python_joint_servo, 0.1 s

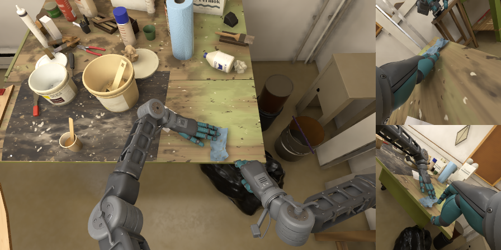R joints 52 26 -86 134 -3 -95 78, 396 36 889, 36 9 -93, 90 23 37, 25, tips 15 19 124, 15 74 125, 6 44 74, -10 40 66. L joints 57 31 -61 55 107 -78 -97, 597 170 767, 5 -17 -98, 29 95 -14, 34, tips 56 -103 75, 26 -147 92, 3 -158 96, -18 -146 96. Torso joints 359. Base. Camera 233 201 1587, 46 -3 -89, -13 -99 -4
right.servo_j([0.913, 0.457, -1.496, 2.333, -0.051, -1.655, 1.359])
right.gripper.move(0.025)
right.move_thumb(0.015, 0.019, 0.124)
right.move_index(0.015, 0.074, 0.125)
right.move_middle(0.006, 0.044, 0.074)
right.move_ring(-0.010, 0.040, 0.066)
left.servo_j([1.000, 0.533, -1.073, 0.968, 1.875, -1.362, -1.689])
left.gripper.move(0.034)
left.move_thumb(0.056, -0.103, 0.075)
left.move_index(0.026, -0.147, 0.092)
left.move_middle(0.003, -0.158, 0.096)
left.move_ring(-0.018, -0.146, 0.096)
torso.move(0.359)
base.move(0.000, 0.000, 0.000)

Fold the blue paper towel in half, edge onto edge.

right.servo_j([0.912, 0.456, -1.496, 2.335, -0.051, -1.659, 1.359])
right.move_middle(0.006, 0.043, 0.074)
left.servo_j([0.943, 0.636, -1.069, 1.133, 1.848, -1.275, -1.580])
left.gripper.move(0.019)
left.move_thumb(0.056, -0.104, 0.075)
left.move_index(0.027, -0.141, 0.100)
left.move_middle(0.004, -0.149, 0.107)
left.move_ring(-0.017, -0.144, 0.098)
